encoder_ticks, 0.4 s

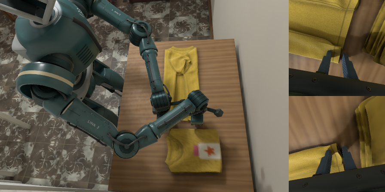R joints 57 28 -66 72 60 -85 40, 545 -181 23, 4 1 -100, -2 -100 -2, 27. L joints 67 -21 -93 52 67 -83 75, 407 -175 23, 4 4 -100, -2 -100 -4, 27. Torso joints 403. Base. Camera 476 -500 921, -18 43 -89, 98 8 -16
2701,2366,1296,2869,2730,1077,2506,27,2806,1805,985,2639,2809,1107,2902,27,403,0,0,2048

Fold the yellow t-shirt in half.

2696,2366,1295,2867,2727,1084,2505,27,2801,1801,982,2629,2807,1109,2898,27,403,0,0,2048
